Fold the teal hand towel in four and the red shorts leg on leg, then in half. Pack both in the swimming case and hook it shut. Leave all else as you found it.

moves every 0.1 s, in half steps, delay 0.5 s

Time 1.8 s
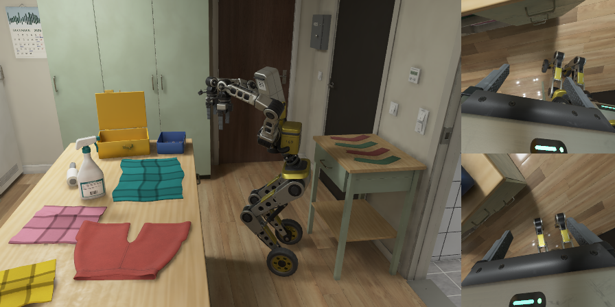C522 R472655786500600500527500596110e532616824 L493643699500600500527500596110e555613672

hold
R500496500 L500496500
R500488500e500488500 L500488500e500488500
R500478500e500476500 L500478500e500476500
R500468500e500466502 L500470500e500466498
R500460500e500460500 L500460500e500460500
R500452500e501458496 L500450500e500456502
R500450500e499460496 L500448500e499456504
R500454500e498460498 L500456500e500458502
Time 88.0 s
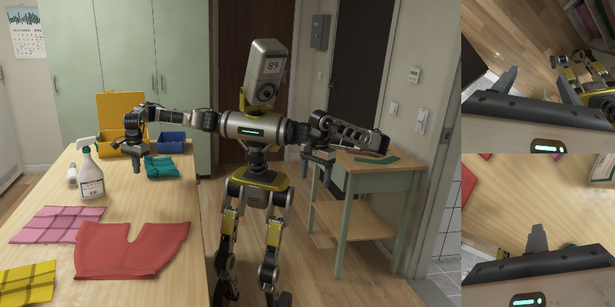C522 R409656567500600500411500545000e403611635 L580635519500600500431500572080e640611554

B498500556
B498500549
R498500502 L498500500 B499500543
B499500536
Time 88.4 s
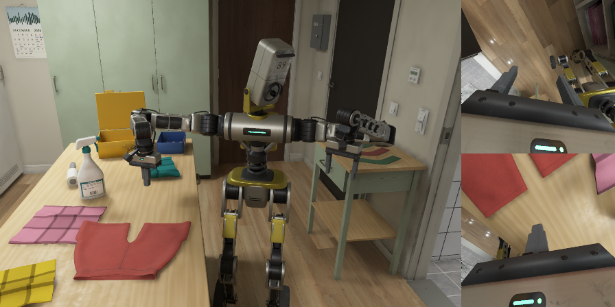C522 R426656542500600500403500524000e405611607 L604635533500600500417500555080e654611580

B499500529
B499500522
L500500500500502500500 B500500515
R498500502 L498500498 B500500507
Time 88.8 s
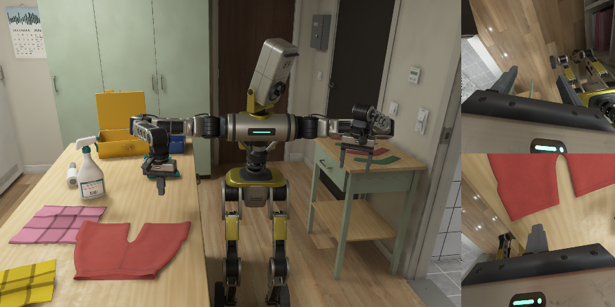C522 R442655526500600500400500507000e410611588 L619635547500600500409500541080e660611600

B503500501
B509500499
R500500498 B518500500
B527500500
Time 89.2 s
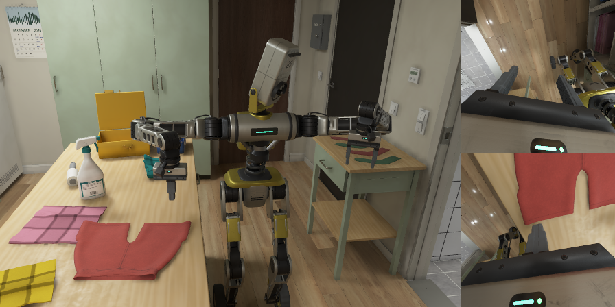C522 R451655520500600500400500499000e413611580 L625636554500600500406500533080e662611609

B535500500
L500500498 B541500500
B548500500
B554500500
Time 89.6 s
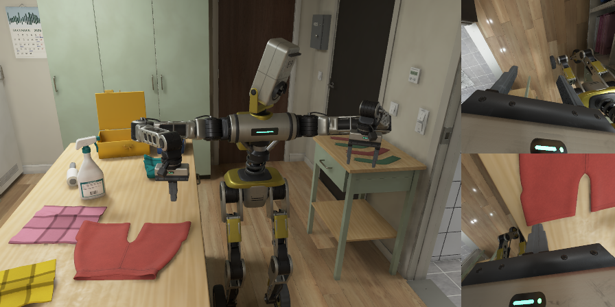C522 R452655517500600500400500498000e414611576 L626635552500600500406500533080e663611605

B559500500
B562500500
B565500499
B567499499
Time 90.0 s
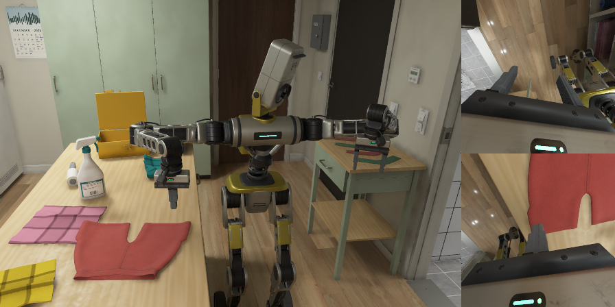C522 R454655501500600500400500498000e417611558 L628635536500600500406500533080e666611587

B569500500
B569500500
B567500500
B565500499
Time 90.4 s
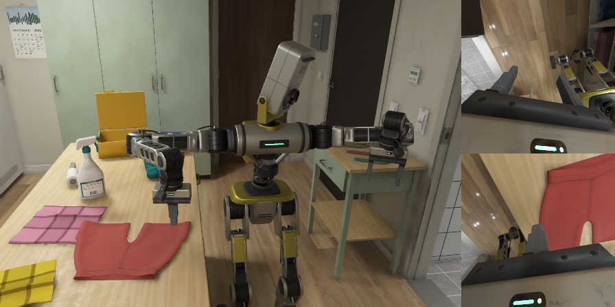C522 R458655474500600500400500498000e421611531 L633635509500600500406500533080e670611560

B562500499
B558500500
B552500500
B546500500
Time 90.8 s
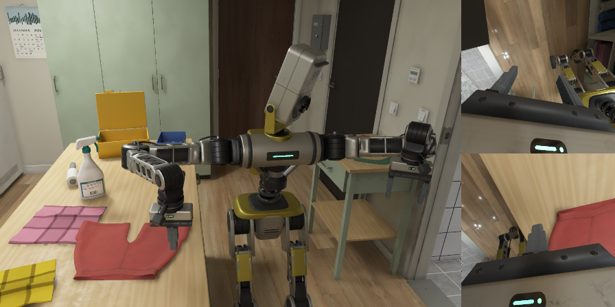C522 R463655444500600500400500498000e425611501 L637635479500600500406500533080e674611530

B540500500
B533500500
B525500500
B516500500
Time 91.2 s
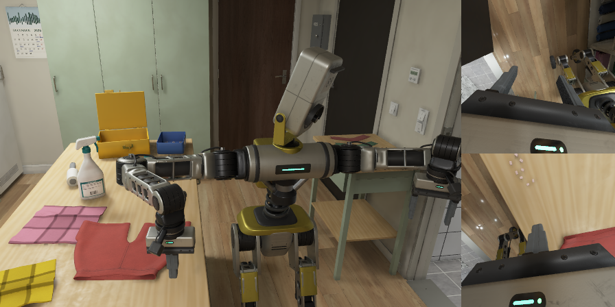C522 R467656417500600500400500499000e429611475 L641636452500600500406500533080e678611504

B508500500
B502500498
B500500493
B500500486
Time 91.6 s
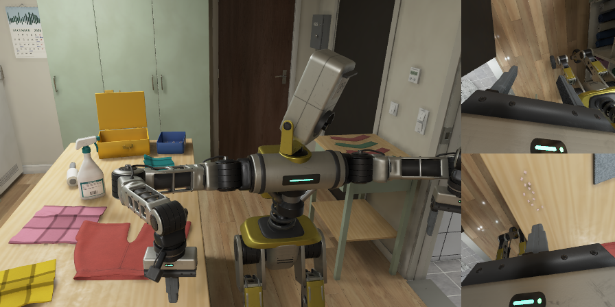C522 R469656401500600500400500499000e431611460 L643636435500600500406500533080e680611489

B500500479
B500500472
R498500502 L498500500 B500500466
B501500459
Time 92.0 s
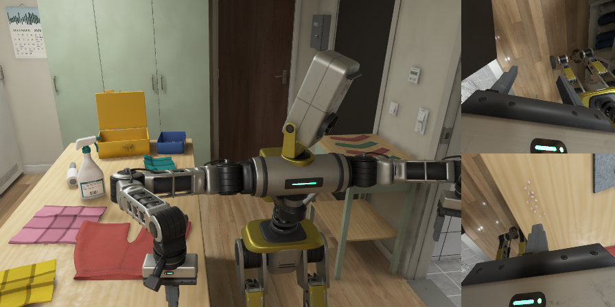C522 R469655398500600500400500499000e431611460 L643635432500600500406500534080e680611486

B501500453
B500500448
B500500443
R500500502 B500500438
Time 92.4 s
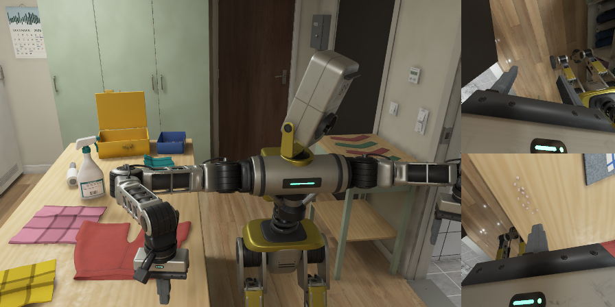C522 R461655405500600500400500506000e427611470 L637635426500600500409500541080e678611475

B500500434
L498500500 B500500430
B500500426
B500500423
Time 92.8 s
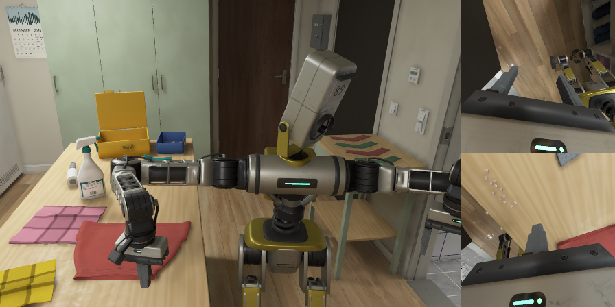C522 R446655420500600500402500521000e422611490 L624636414500600500416500554080e671611456

B500500421
B500500420
R500500502 B500500419
B500500418
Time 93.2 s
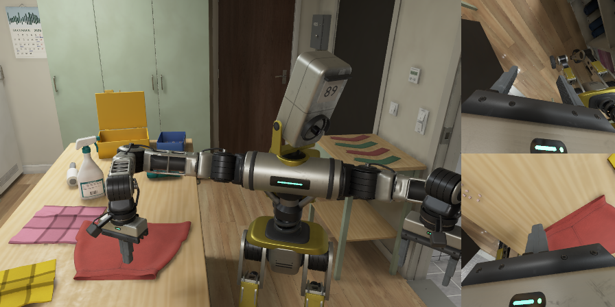C522 R430655444500600500409500541000e421611519 L602635401500600500429500570080e656611431

B500500417
B500500418
B500500419
B500500421
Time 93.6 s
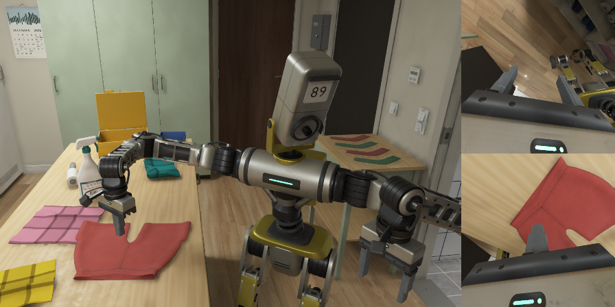C522 R417655476500600500422500562000e427611551 L574635392500600500448500586080e633611408

B500500424
B500500427
B500500430
B500500434
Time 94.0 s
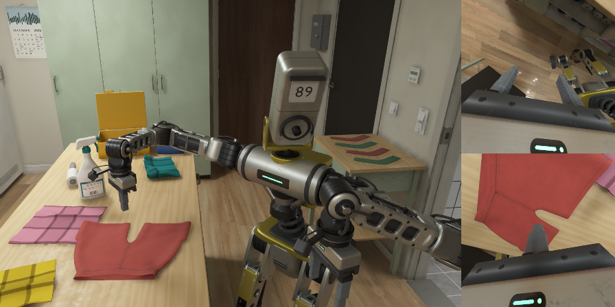C522 R413655511500600500440500580000e442611581 L543635390500600500471500596080e605611391

B500500438
R500500498 B500500443
B500500448
L500500498 B500500454
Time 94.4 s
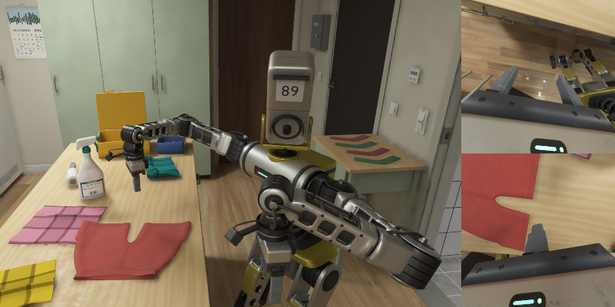C522 R417655543500600500460500592000e461611604 L516635396500600500495500600080e577611382

R498500500 B500500460
B500500466
B500500473
R500500498 B500500479
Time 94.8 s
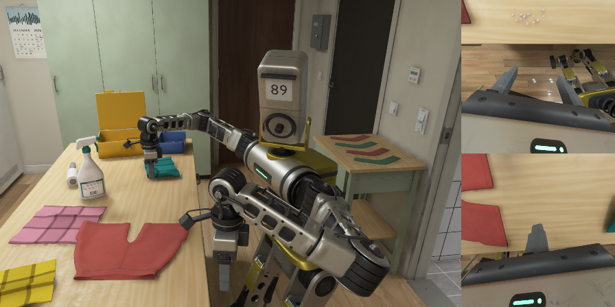C522 R426655568500600500478500598000e479611619 L495635404500600500513500599080e553611379

L502500500 B500500486
L502500498 B500500493
hold
hold
